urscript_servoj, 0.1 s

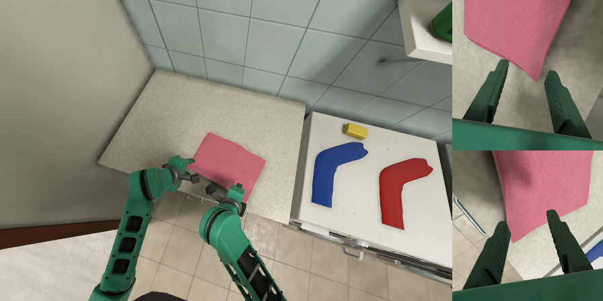R joints -50 -48 64 90 119 111 110, 329 -6 929, 47 -10 -87, 86 -14 48, 49. L joints -2 -46 36 120 155 97 54, 374 200 930, 48 -10 -87, -86 13 -49, 48. Torso joints 345. Base. Camera 254 15 1542, 35 10 -93, 27 -96 0
servoj([-0.8671, -0.8440, 1.1203, 1.5715, 2.0763, 1.9313, 1.9115]) # right
rq_move(134) # right
servoj([-0.0410, -0.8086, 0.6316, 2.0901, 2.7135, 1.6875, 0.9461]) # left
rq_move(136) # left
set_torso([0.345])
set_base([0.000, 0.000, 0.0000])

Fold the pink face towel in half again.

servoj([-0.7946, -0.7908, 1.1667, 1.5085, 2.1586, 1.9430, 1.6748]) # right
rq_move(121) # right
servoj([-0.1167, -0.7843, 0.6707, 2.0753, 2.5848, 1.8091, 1.1160]) # left
rq_move(117) # left
